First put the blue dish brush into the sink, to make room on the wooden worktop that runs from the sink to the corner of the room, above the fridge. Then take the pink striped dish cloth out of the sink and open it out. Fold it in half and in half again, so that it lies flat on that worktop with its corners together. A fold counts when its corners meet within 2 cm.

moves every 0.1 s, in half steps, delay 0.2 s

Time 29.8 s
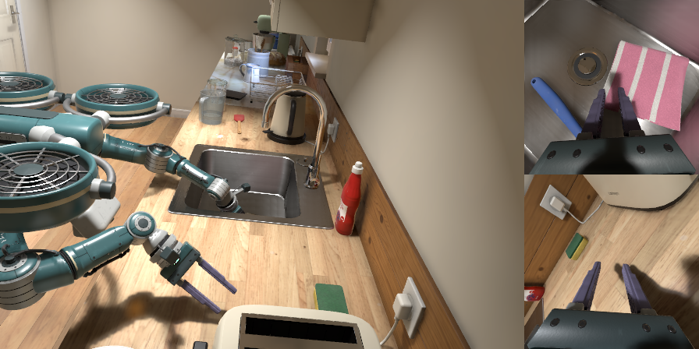C526 R498654408581556481443566451040e408627383 L507704548541583537567500426023e431640543

hold
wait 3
L498504499501500502500
L498506499
L498506499501500502500
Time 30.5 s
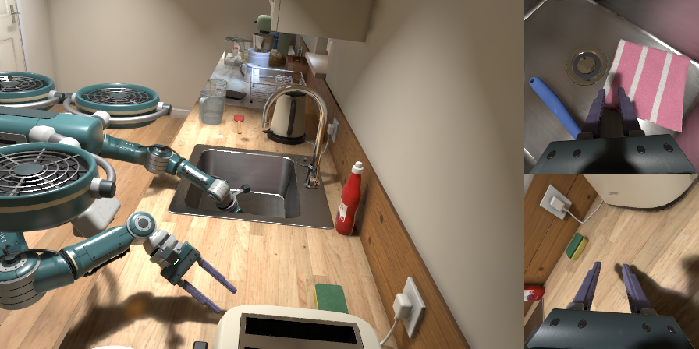C526 R498654408581556481443566451040e408627383 L507704549541583537567500426023e431641543

L498504499501500502500
hold
hold
hold
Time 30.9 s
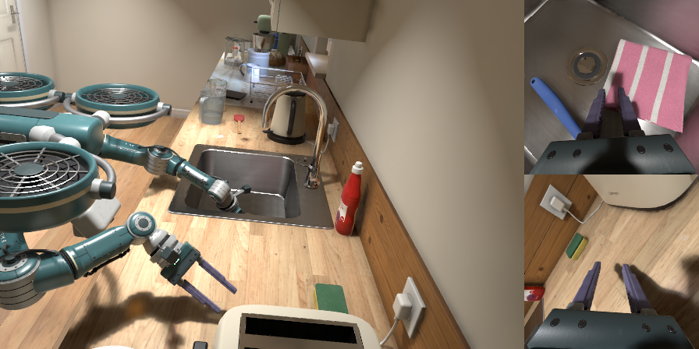C526 R499654408581556481443566451040e408627383 L507705549540583538567502426023e432641541

hold
L500506500500500500490
L500506500500500500490
L498508499498500499490
hold
L496506499498500501492
